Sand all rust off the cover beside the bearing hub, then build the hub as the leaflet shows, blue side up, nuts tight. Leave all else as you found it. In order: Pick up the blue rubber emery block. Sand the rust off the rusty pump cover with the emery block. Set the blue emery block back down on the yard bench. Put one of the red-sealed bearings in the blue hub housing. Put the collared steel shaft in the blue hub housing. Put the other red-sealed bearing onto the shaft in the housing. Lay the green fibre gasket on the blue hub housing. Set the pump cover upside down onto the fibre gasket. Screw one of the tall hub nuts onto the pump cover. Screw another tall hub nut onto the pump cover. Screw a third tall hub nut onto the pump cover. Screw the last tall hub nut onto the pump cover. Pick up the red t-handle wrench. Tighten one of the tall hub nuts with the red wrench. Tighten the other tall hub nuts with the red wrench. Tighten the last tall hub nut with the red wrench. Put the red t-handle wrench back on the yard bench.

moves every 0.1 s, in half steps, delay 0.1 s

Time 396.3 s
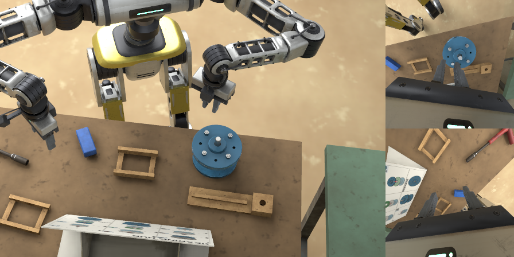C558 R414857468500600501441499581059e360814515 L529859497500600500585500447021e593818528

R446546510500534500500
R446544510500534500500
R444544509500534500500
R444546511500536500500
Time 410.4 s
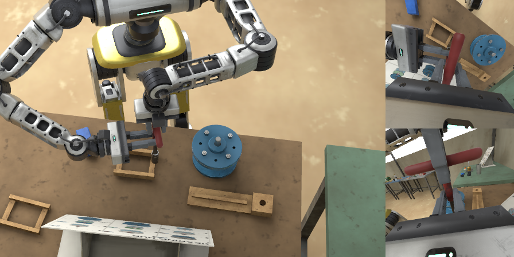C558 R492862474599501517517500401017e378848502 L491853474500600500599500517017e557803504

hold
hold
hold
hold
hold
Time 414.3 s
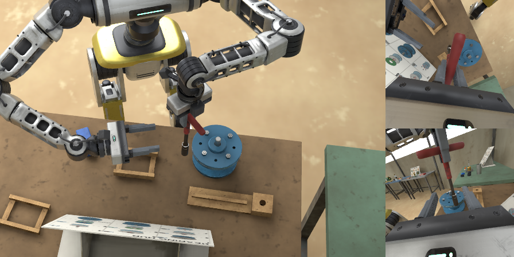C558 R492862474599501517517501401060e378848502 L514846477500600500579500561017e577800514

L533500508500472500500e526494519
L533498508500470500500
L534496506500470500500
L532498506500474500500
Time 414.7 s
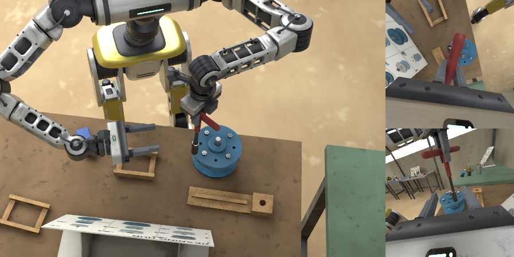C558 R492862474599501517517501401060e378847503 L520847478500600500566501575017e581799517

L526498504500480500500
L518500502500484498500
L512500501500488498500
L506498501500494500500
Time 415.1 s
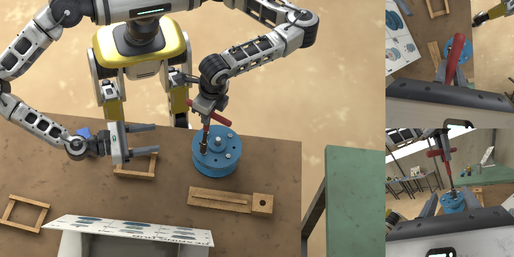C558 R492862474599501517517501401060e378847503 L526847479500600500553500585017e585799520

L502498500
hold
hold
hold
hold
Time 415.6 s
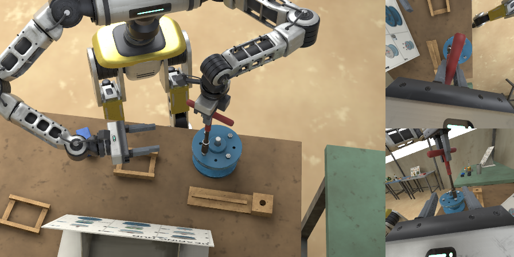C558 R492862474599501517517501401060e378847503 L527847479500600500551500586017e586799521

hold
L500508502
L498514501
hold
L500502500
L500500500
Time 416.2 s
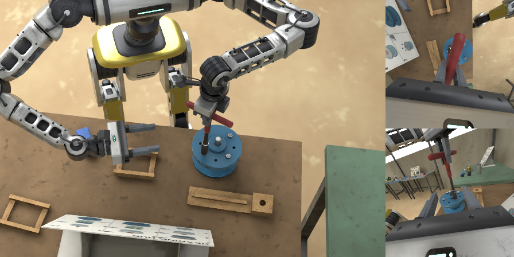C558 R492862474599501517517501401060e378847503 L527849479500600500551500586017e586800521

hold
hold
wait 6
L500496500
hold
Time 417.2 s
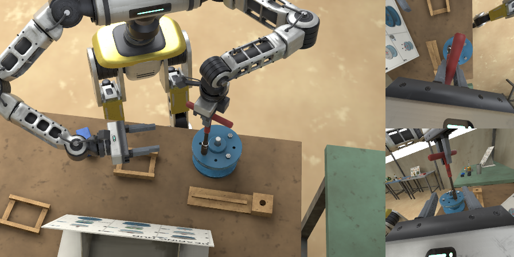C558 R492862474599501517517501401060e378847503 L527849479500600500551500586017e586800521

hold
L498498500
hold
L500498500
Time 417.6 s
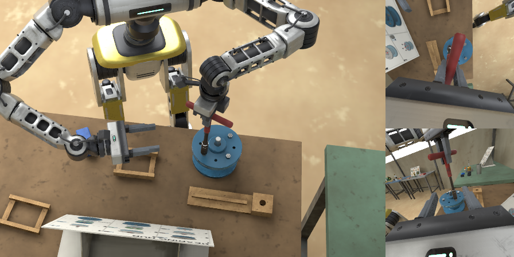C558 R492862474599501517517501401060e378847503 L526849479500600500551500586017e585800521

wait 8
L500500500
L500502500
L500504500
hold
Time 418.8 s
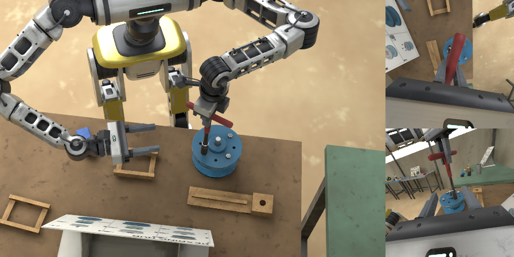C558 R492862474599501517517501401060e378847503 L527849479500600500551500586017e586801521

L500502500
L500502500
L500502500
L500502500
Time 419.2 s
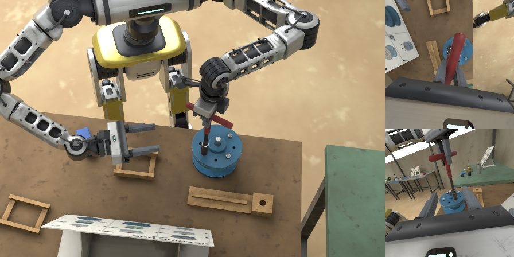C558 R492862474599501517517501401060e378847503 L527850479500600500551500586017e586801521

hold
L500504500
L500502500
L500498500
hold
hold
hold
hold
L500500500
L500502500
L500504500
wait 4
L502502499
hold
hold
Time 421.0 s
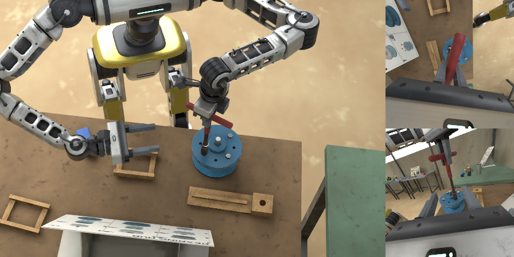C558 R492862474599501517517501401060e378847503 L527850479500600500551500586017e586801521

L500504500
hold
L498502500
hold
hold
